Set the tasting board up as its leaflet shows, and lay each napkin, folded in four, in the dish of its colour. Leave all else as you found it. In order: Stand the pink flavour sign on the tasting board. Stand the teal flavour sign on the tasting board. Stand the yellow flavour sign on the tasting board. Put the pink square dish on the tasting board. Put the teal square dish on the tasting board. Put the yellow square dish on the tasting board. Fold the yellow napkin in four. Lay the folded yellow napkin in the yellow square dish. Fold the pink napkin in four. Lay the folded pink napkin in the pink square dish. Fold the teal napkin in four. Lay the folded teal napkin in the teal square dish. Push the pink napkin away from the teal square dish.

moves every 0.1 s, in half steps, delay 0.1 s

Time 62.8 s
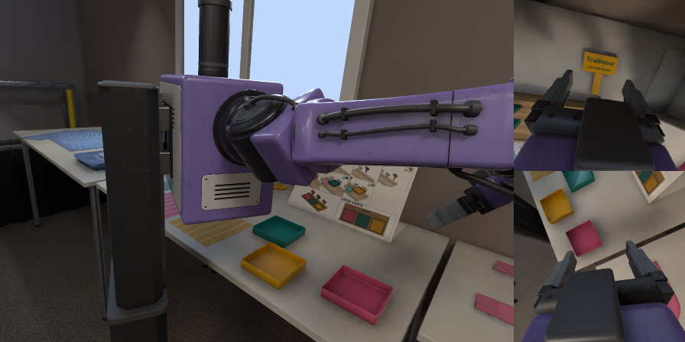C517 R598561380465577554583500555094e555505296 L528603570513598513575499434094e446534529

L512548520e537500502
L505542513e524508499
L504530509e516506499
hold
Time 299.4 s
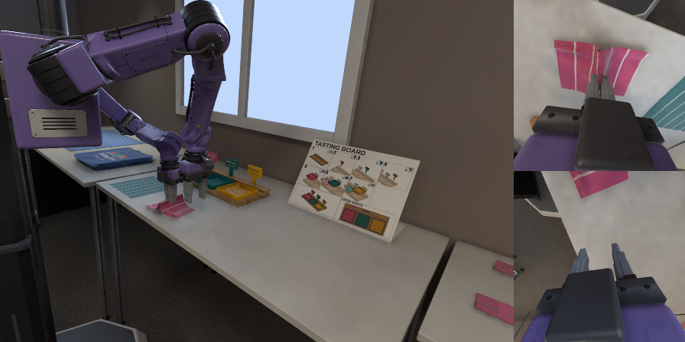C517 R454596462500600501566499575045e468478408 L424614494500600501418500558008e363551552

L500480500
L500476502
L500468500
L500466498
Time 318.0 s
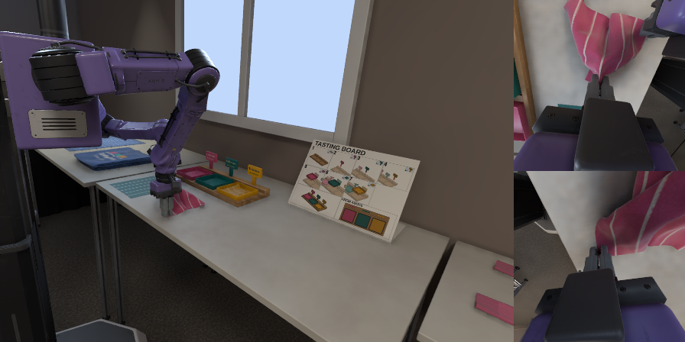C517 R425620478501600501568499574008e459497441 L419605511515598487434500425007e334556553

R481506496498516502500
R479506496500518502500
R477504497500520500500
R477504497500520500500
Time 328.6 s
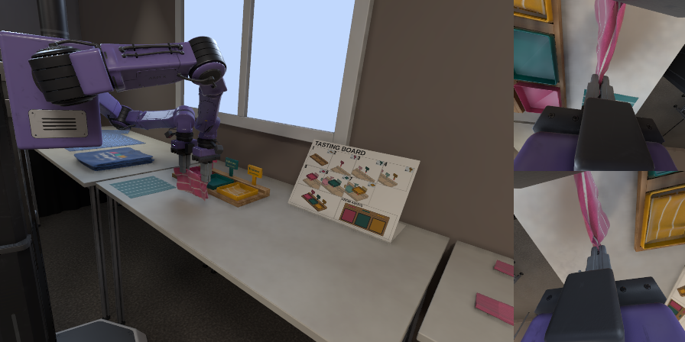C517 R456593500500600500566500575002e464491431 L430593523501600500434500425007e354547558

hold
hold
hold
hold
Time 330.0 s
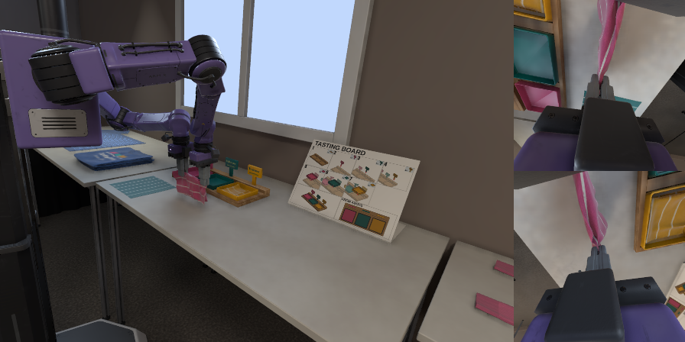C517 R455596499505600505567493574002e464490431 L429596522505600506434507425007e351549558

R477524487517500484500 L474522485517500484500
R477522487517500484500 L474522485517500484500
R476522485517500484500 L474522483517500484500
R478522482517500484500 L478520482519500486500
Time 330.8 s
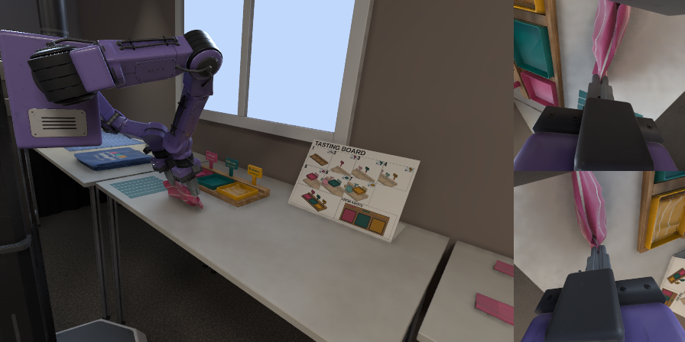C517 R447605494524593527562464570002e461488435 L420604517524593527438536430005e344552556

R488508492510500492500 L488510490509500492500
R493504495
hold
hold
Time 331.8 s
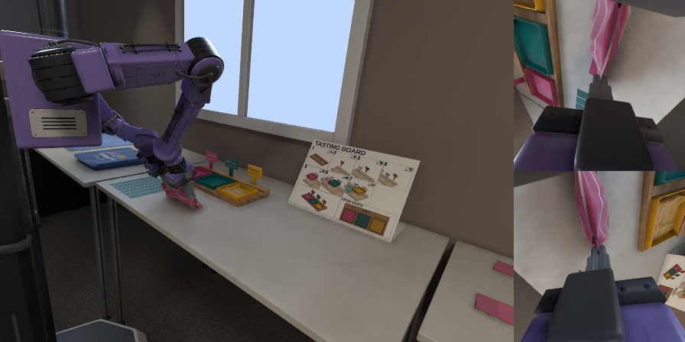C517 R444607492529590533559456567002e462491435 L418606515529590533441544433002e342553556

R486514481509500492500 L486512481509500494500
R483518477510500492500 L483516477512500491500
R480518476512500489500 L480518476512500489500
R480520474512500489500 L480520474512500489500
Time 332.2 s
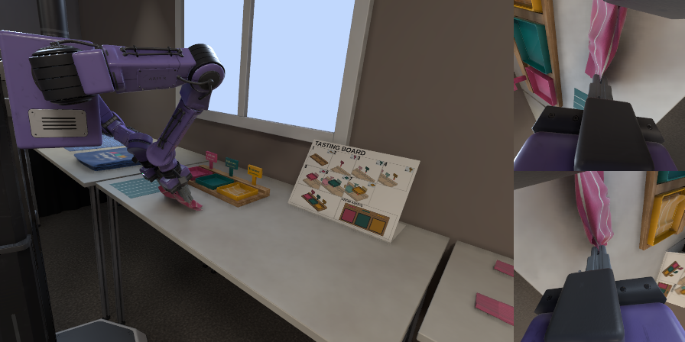C517 R442609489533586538557450565002e463495434 L416609512533586538443550435002e342555554

R478520472512500489500 L480520474512500489500e494520481
R480520474512500489500 L480522474512500489500
R480522474512500491500 L480522474512500491500
R480520474512500491500 L480522474510500492500
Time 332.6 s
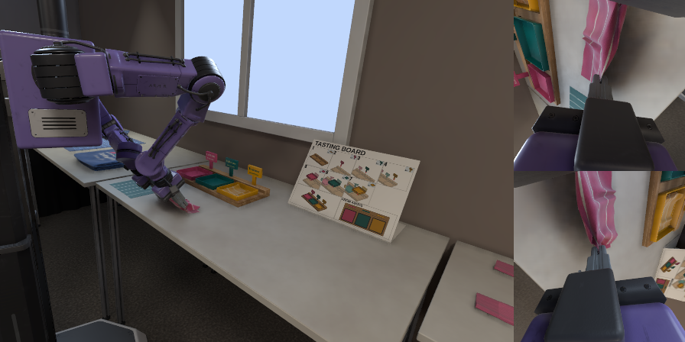C517 R438612485539581544554442561002e464502435 L412612507539581544446558439002e342558551

R480520472510500492500 L482522473509500492500
R480516474 L482522471507500492500
R480514476505500495500 L480518472
R486512481 L483512477
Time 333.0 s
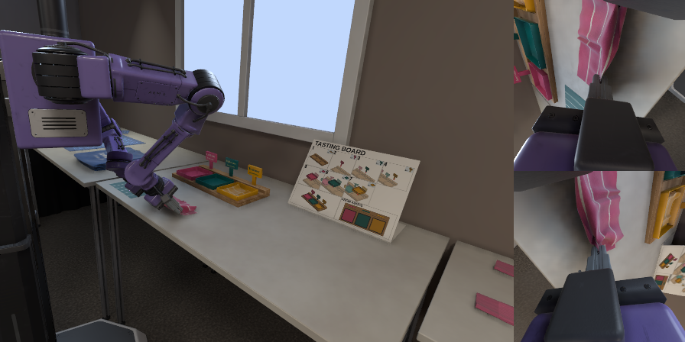C517 R435615481542577548551436558002e464509435 L410615503542577547449563442002e342561548

R489510486 L488508484
hold
hold
hold
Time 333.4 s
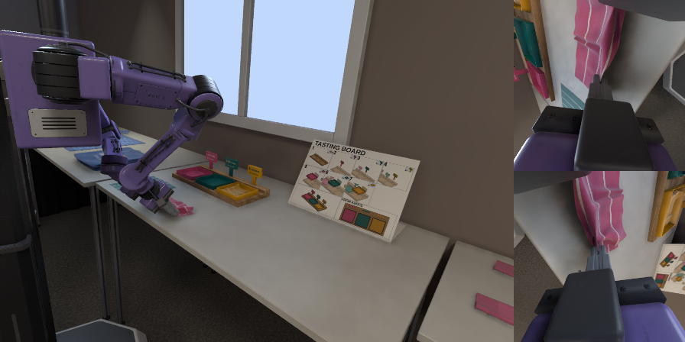C517 R433617478543576549551435557002e463513435 L407617500543577548449564442002e342562546

R500498500500500500514 L500498502500500500514
R500498500500500500507 L500498502502500500507
R500496502 L501496504
R503496503500500500497 L503496503500500500504
R503494503 L503496503
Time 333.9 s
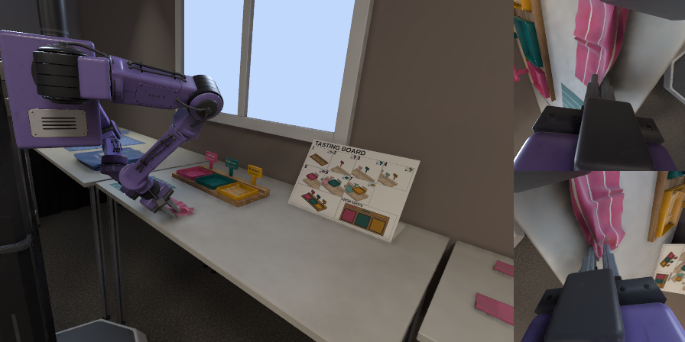C517 R433617478543576549551435557016e463513435 L407617500543576549450565443008e342562546

R503496503 L503496505
R503496503 L503496503
hold
L500498502
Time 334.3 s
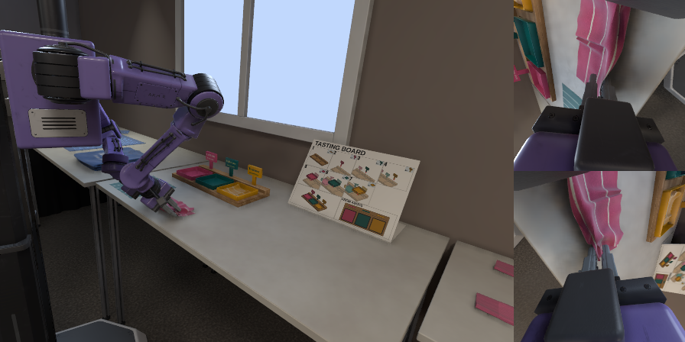C517 R434616478543576549551435557013e463512435 L408617501543577548449564442013e342562546

L500500502500500500505
R500500500500500500505
L500500500
R500500500500500500497
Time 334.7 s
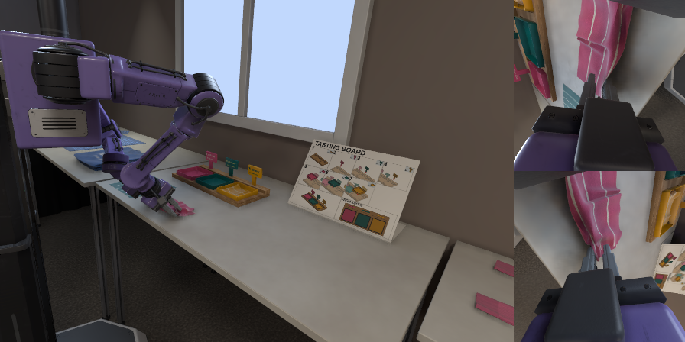C517 R434616479543576549551435557018e463512435 L408616501543577548449564442018e342562547

hold
hold
R497498497 L497498497
R492496491 L494496491500500500503
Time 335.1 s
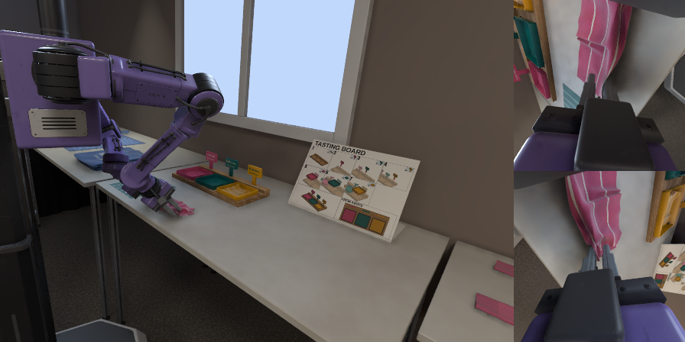C517 R434616479543576549551435557015e463512435 L408616501543577548449564442018e342562547

R486492484498500500500 L488492484
R481488477 L483488479500500502496
R479482476497500503500 L480480476497500505500
R480476476493502506500 L481474477493500506500
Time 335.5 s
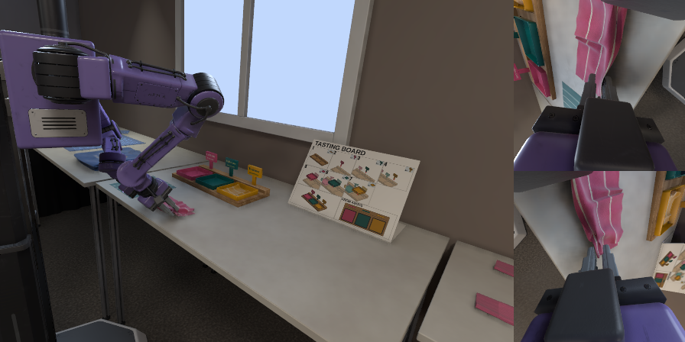C517 R431615476542577548551436558015e464511434 L406615499542577548449564442016e343562546

R488470484490502508500 L482468483490500508500
R498468490486500511500 L485464495486500511505
R504466499484500514500 L487462505484500514500
R507466505483500516500 L488462511483500516500
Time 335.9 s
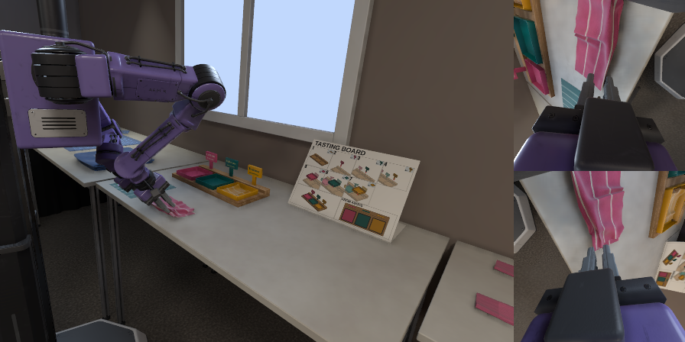C517 R430610473539582543554442561015e465506433 L403609496538582543446557439021e343561547

R507468505483500516500 L488464511483500516500e484484522
R505470505483500514500 L490466510484500514503
R504476501486500511500 L490474508488500511500
R502480502491500508500 L493482506491500508500
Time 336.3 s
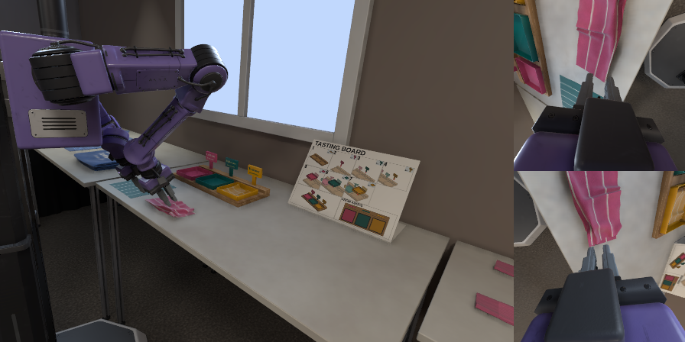C517 R431604474531589535559454566015e465495430 L401603498531589534441546434024e341558551

R502490500495500505500 L495490503
hold
hold
hold
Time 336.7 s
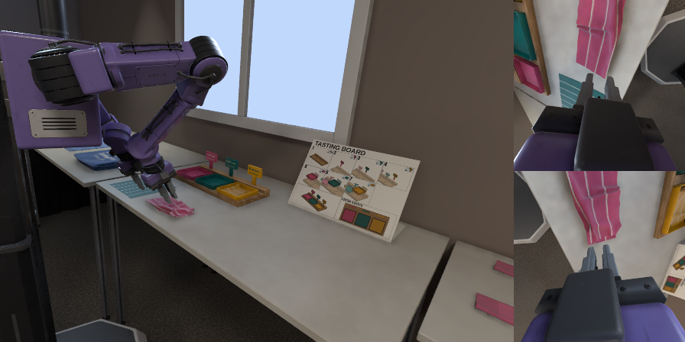C517 R431602474528590532560457568015e465491429 L400601499528591532440543432024e340557552

R503498497 L502500500500504502500
R507496496498500502500 L506500499499510504505
R513492493 L510498500498518509500
R518490490497500503500 L512498499499524513500
R522488487495500503500 L516496501499532515500
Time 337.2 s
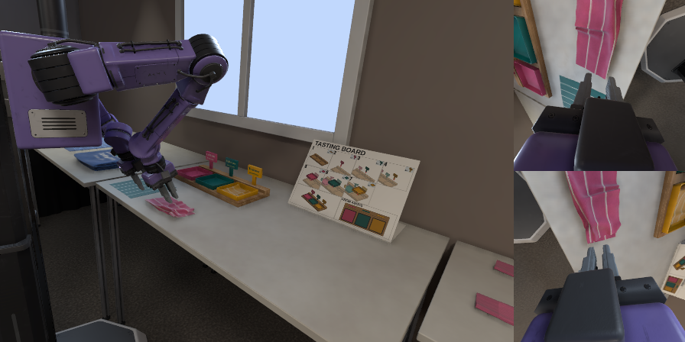C517 R432602474528591531560458568015e466490428 L400601499528591531437542434029e340557553

R526486486493500506500 L516496501499536516500
R526486486493500506500 L518496500497538517500
R526486486493500506500 L516496501497536517500
R524486487495500505500 L518496500497536517505
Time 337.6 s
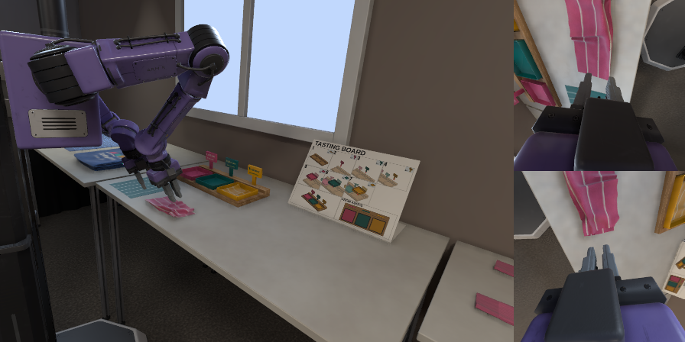C517 R436600471525593528562462569015e466485423 L403601499524594525421534450029e342555554

R524484487495500505500 L519494502497536517504
R526484486495500505500 L519494502497538517500
R526484486493500506500 L519494502497538517500
R526484486493500506500 L519496502499538516500
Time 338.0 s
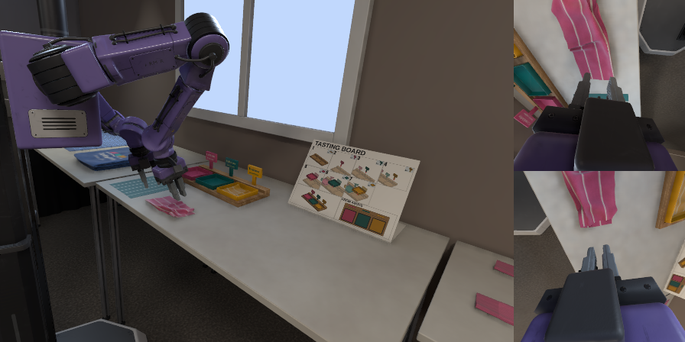C517 R440597469522594525563466570015e467480418 L407600499519596519409524468033e346553556

R524486487493500506500 L519496504499538515503
R526486486493500506500 L519500504499538515500
R526486488493500506500 L519502502497538513500
R528486488493500506500e495476478 L520506498496538511500e514498499
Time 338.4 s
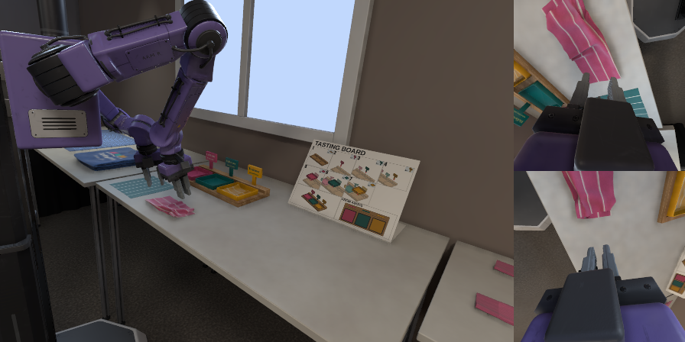C517 R444595467519596522564471571015e466475414 L409599499514598515402516487036e350550557

R526486488493500506500e494478481 L520508498496538509503e514500497
R528486488491500506500e492478483 L522510495498540509500e516500497
R528486488491500506500e491476488 L524510497498540509500
R528486488490500508500 L524510497497540507500
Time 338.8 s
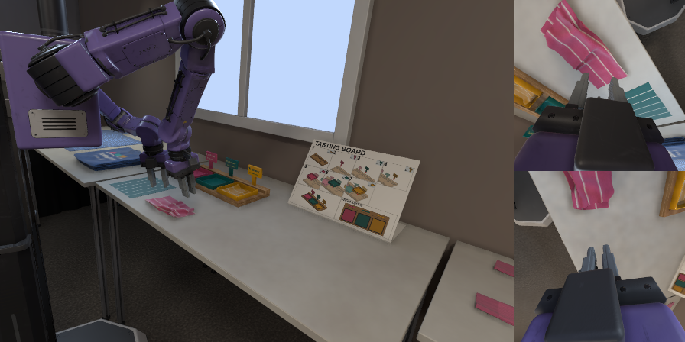C517 R448592465516597518564476573015e465471411 L413600499510599510401510509039e352550557

R529484490491500508500 L522510497495540507503
R529484490490500508500 L522512495495540507500
R529486490490500508500 L522512495495540507500
R529486490490500508500 L521512493496540509500
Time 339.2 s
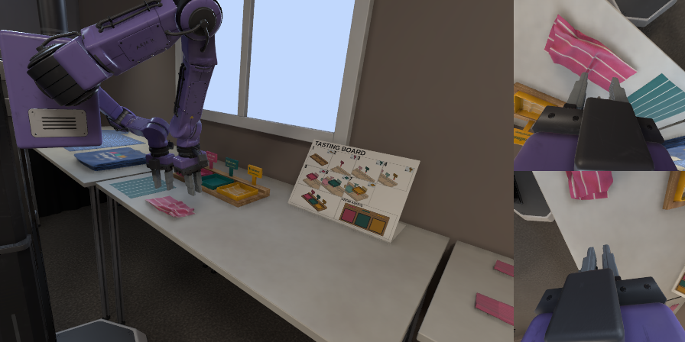C517 R454589462511599512565484574015e463468408 L417602498507600506407505536042e356549556

R527488490491500508500 L521512493495540507503
R527488490491500508500 L519512494497540507500
R526488488490500508500 L520516496497538507500
R527488490490500508500 L518524496497536507500
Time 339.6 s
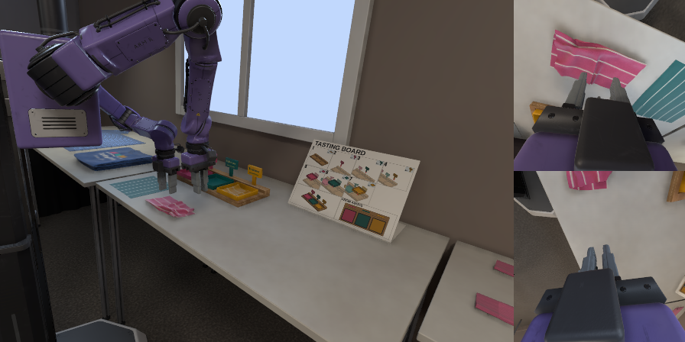C517 R459587461506600507566491575015e464468404 L421605497503600502418502557045e360548556

R525490491491500508500 L516534499497530507500
R519492494493500506500 L510536500
R513494493 L506532501498508500500
R507496496497500503500
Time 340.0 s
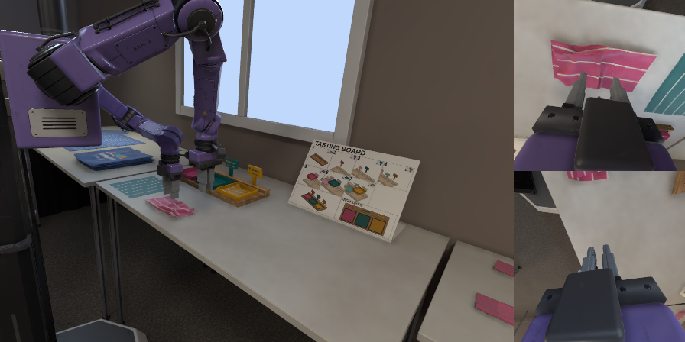C517 R463585459501600502566498575015e465470401 L424610497500600501430499571045e363548554

hold
L498502500500500500500
hold
hold
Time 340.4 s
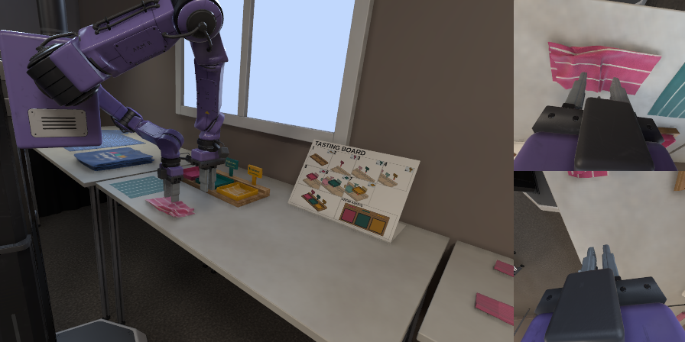C517 R464585458500600500566500575015e466470400 L424612497500600500430500572045e363549554

L500502500
L500506498
L498512498
L498516498
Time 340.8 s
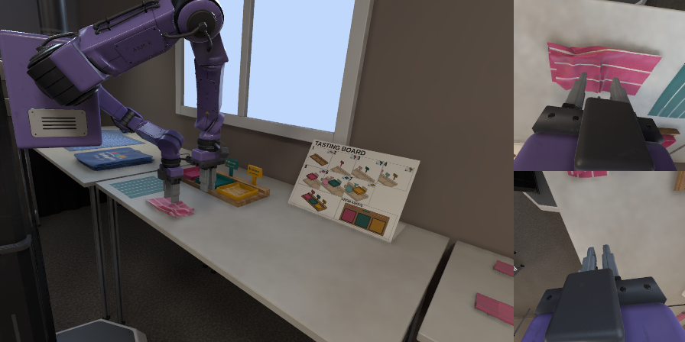C517 R464585458500600500566500575015e466470400 L424613497500600500431500572045e363549554

L496518499
L495520497
L495522497e492514491
L498522498e492516491
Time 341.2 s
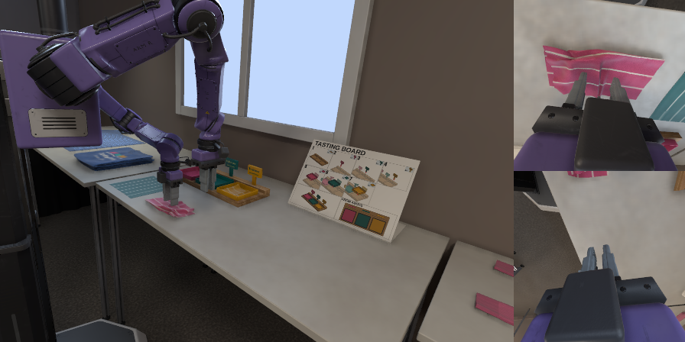C517 R464585458500600500566500575015e466470400 L423616497500600500431500572045e362550553

L498522500
L500520500
L500516498
L500510498
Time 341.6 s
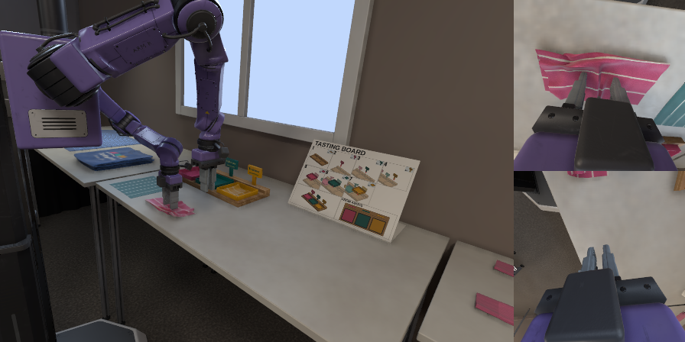C517 R464585458500600500566500575015e465470400 L423620497500600500431500572045e361552552

hold
R500500500
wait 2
L500508500500500500492
hold
L500506498
hold
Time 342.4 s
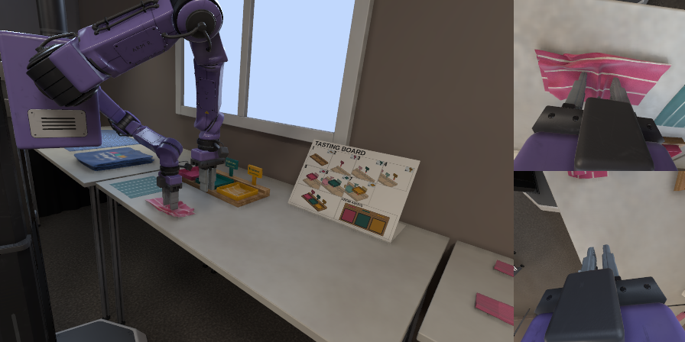C517 R464585458500600500566500575015e465470400 L423620496500600500431500572045e361552551

hold
hold
L498506500500500500492
L498506502
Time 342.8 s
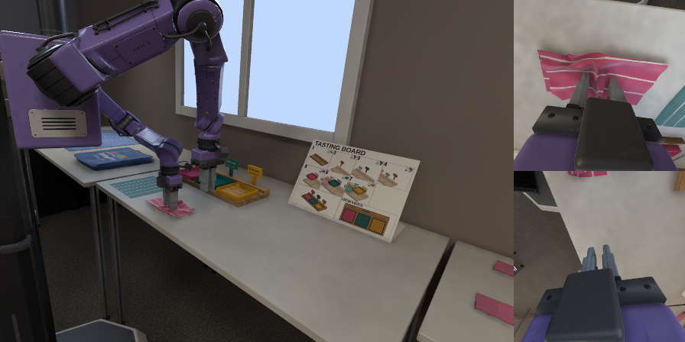C517 R464585458500600500566500575015e465470400 L423620496500600500431500572029e361552551

hold
hold
L498506502500500500492
hold
L498504500
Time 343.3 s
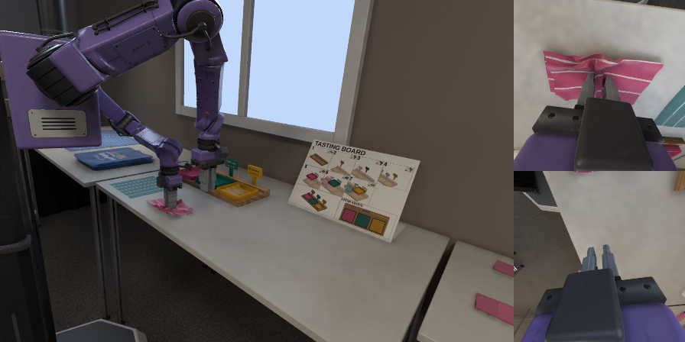C517 R464585458500600500566500575015e465470400 L423620496500600500431500572021e361552552

hold
L500504500500500502493
hold
hold
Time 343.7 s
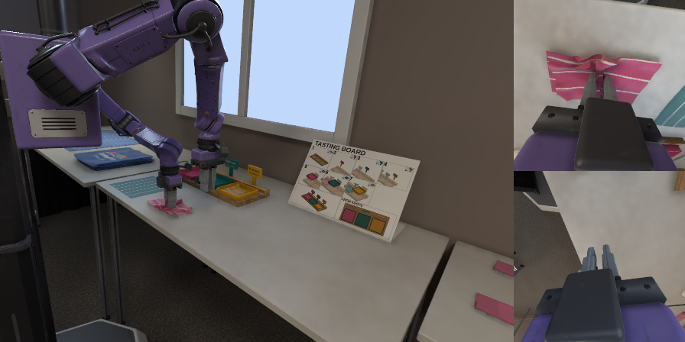C517 R464585458500600500566500575015e465470400 L423620496500600500431500572015e361552552

L498506502
L498506502500500500494
L498504500
hold
